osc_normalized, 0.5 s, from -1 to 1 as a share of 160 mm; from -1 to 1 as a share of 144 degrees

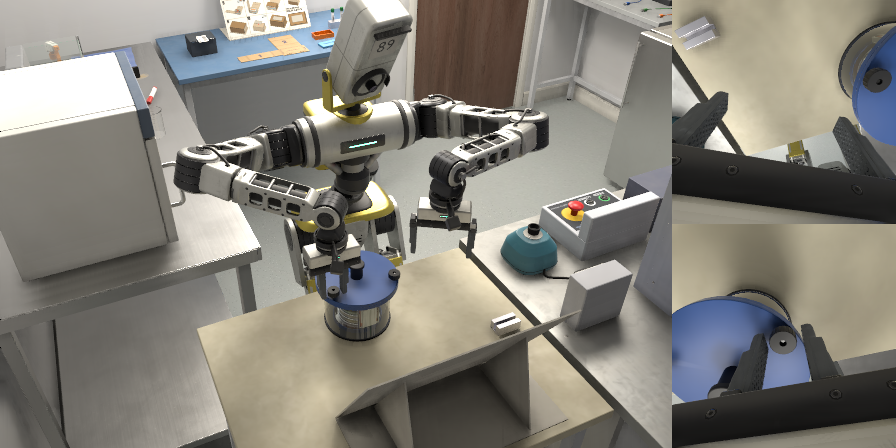R 427 -196 150, 0 0 -100, 3 -100 0, 36. L 430 58 188, 0 0 -100, -50 -86 0, 110. Base. Camera 1375 -503 1061, -76 26 -59, 34 94 -3

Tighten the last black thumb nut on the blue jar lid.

[0.000, 0.001, 0.002, -0.001, 0.000, 0.444, 0.35, 0.000, 0.000, 0.000, 0.000, 0.000, 0.000, -1.00, 0.000, 0.000, 0.000]
